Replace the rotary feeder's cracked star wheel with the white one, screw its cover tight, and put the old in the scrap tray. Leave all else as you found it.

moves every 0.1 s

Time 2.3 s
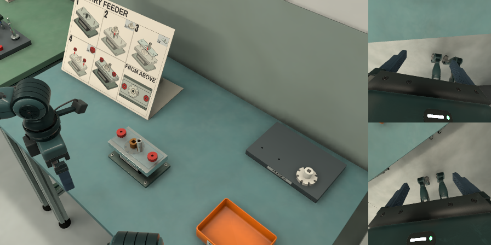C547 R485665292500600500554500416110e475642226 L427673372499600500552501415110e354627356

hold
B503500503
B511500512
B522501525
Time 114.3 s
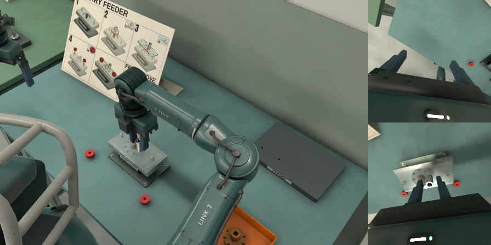C547 R468698408500600500577500436034e524649359 L372677452499600499594501467110e336632387

R489479502500494500500
R477479503500489500500
R462488506500485500500
R450497508500483500500
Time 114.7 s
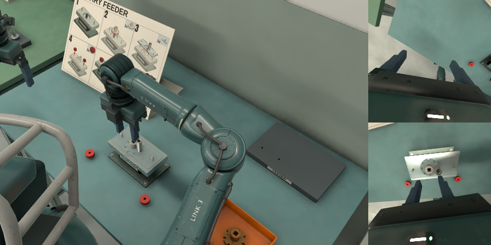C547 R459689410499600500586500448042e515646363 L372677452499600499594501467110e336632387

R445501509500482500500
R447503509500482500500
R452509508501484500500
R463517506501488500500
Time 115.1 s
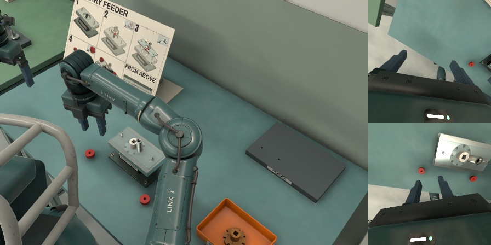C547 R438690413500600499595500470042e494648370 L372677452499600499594501467110e336632387

R478526504
R490532502
R497534500e503512504
R499530500
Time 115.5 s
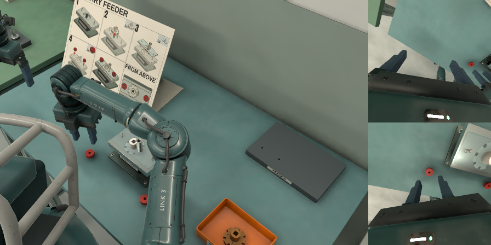C547 R429704415500600500597500477042e490653372 L372677452499600499594501467110e336632387

R500521500
R500513500
R500507500
R500504500
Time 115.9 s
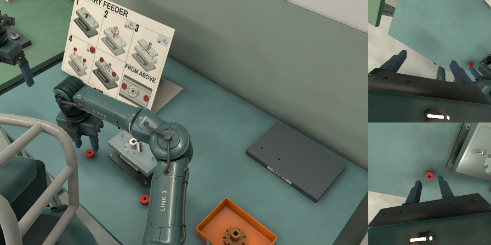C547 R429711415500600500597500477042e491656373 L372677452499600499594501467110e336632387

R500502500
hold
hold
R500501500500497501496
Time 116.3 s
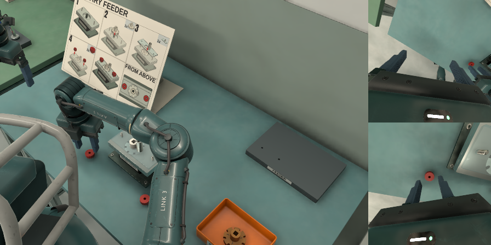C547 R429711415500600500597500477042e491657373 L372677452499600499594501467110e336632387

R500503500500494501500
R500506501500490500500
R501508501500487500500
R501511501500489500500
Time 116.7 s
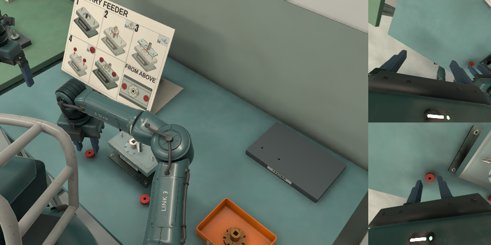C547 R429713415499600500599501488038e492658374 L372677452499600499594501467110e336632387

R501514500500492500500
R499514500
R499512500
R500507500
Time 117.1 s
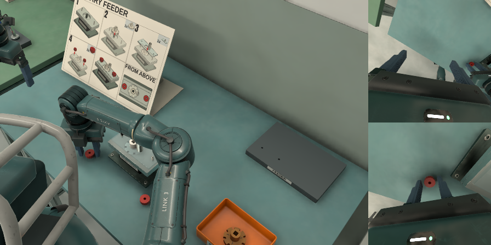C547 R429719415499600500600501498038e492662374 L372677452499600499594501467110e336632387

hold
hold
R500500500500500500479
hold
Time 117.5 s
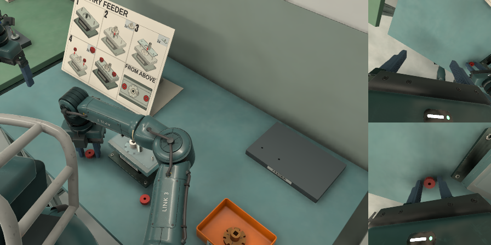C547 R429720415499600500600501498036e492662374 L372677452499600499594501467110e336632387

hold
hold
hold
hold
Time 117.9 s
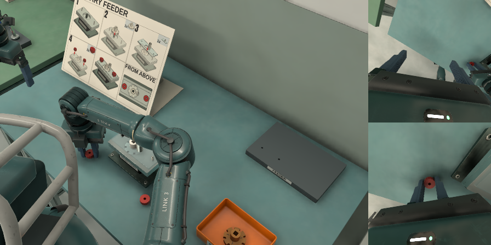C547 R429720415499600500600501498026e492662374 L372677452499600499594501467110e336632387

R500495500500498500500
R500488500500496499500
R500477500500493499500
R500467500500490500500
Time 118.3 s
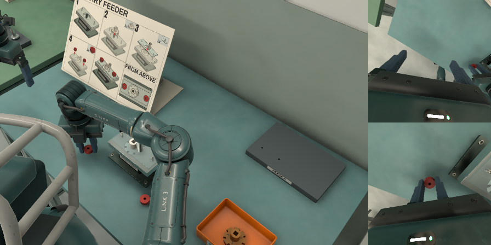C547 R429713416500600500600500506026e492659374 L372677452499600499594501467110e336632387

R503459501500487500500
R507457502500485500500
R519462505499485500500
R532472509499485500500
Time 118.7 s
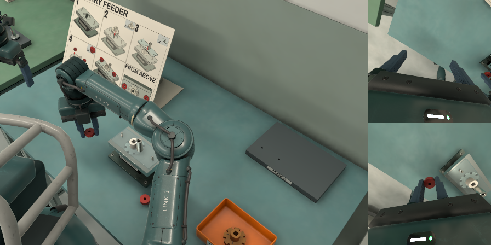C547 R435696417500600499596500528026e492652372 L372677452499600499594501467110e336632387

R541485511500485500500
R542496510500486500500
R535504508500488500500
R525508505500492499500
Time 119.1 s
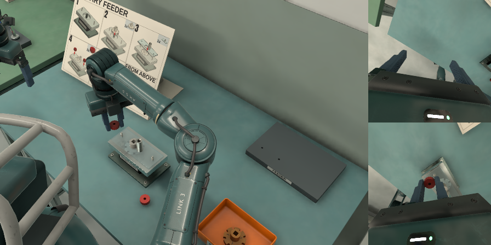C547 R451694421499600499589501546026e503653370 L372677452499600499594501467110e336632387

R514509503500496499500
R504508501
R500505500
R500503500
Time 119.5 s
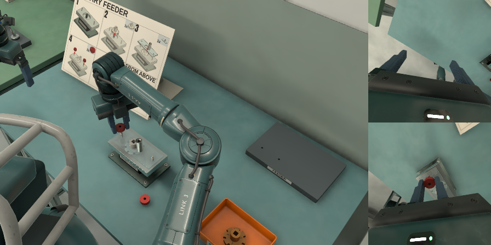C547 R453697421500600499588500548026e506654370 L372677452499600499594501467110e336632387

hold
R500501500
hold
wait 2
R500501500
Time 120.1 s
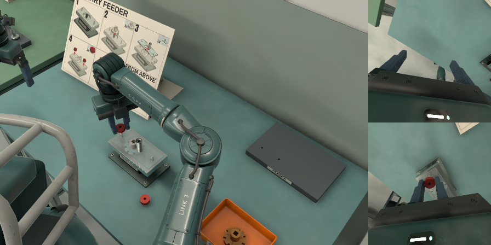C547 R453698422500600499588500548026e506655370 L372677452499600499594501467110e336632387

R500503500
R500505500
R500506500
R500505499
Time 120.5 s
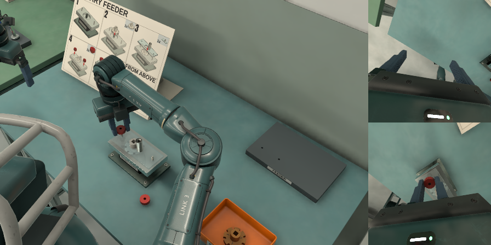C547 R453700421500600499588500548026e507656370 L372677452499600499594501467110e336632387

R500505499
R501505500
R501505501
R500504501
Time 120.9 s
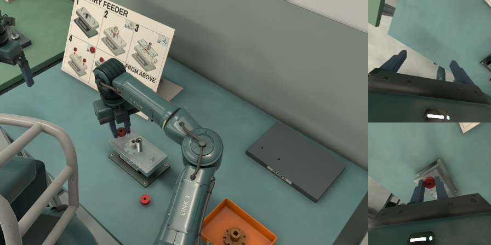C547 R453702421500600499588500548027e507657370 L372677452499600499594501467110e336632387

hold
hold
R500502500500522500500e501495498
R500502500500544500500
R500502500500552499500
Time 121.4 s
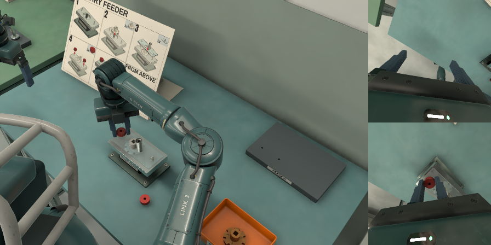C547 R454702421500600499598501518026e507655369 L372677452499600499594501467110e336632387

R500502500500553499500
R500502500500554499500
R500501500500553499500
R500502500500553499500
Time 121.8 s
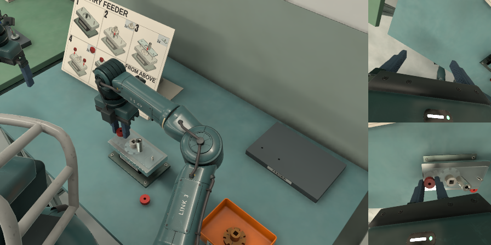C547 R454702421499600500587500451026e507653369 L372677452499600499594501467110e336632387

R500502500500553499500
R500502500500553499500e497490497
R500502500500554499500
R500502500499553499500
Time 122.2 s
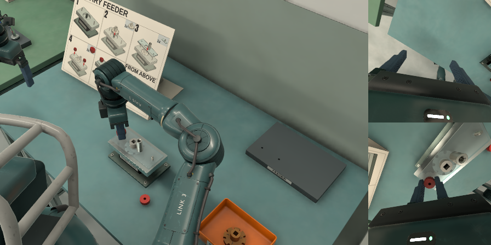C547 R454702419500600500516500401026e507649368 L372677452499600499594501467110e336632387

R500502500499553500500
R500502500500552500500
R500502500500553499500
R500502500499553500500e495490497
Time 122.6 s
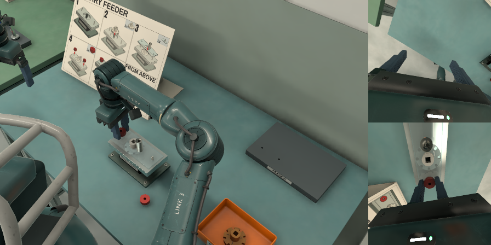C547 R453702419500600500440500420026e506646367 L372677452499600499594501467110e336632387

R500502500500553500500
R500501500500553500500
R500501500499553500500
R500501500499553500500
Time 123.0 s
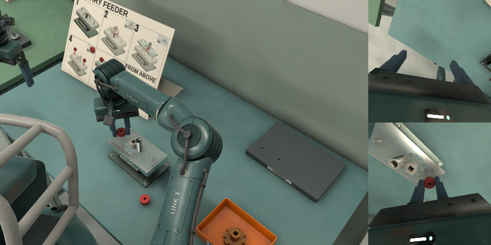C547 R452702419500600500401500486026e504642365 L372677452499600499594501467110e336632387

R500501500500553500500
R500501500500553500500
R500502500500553500500e492488496
R500502500500553500500
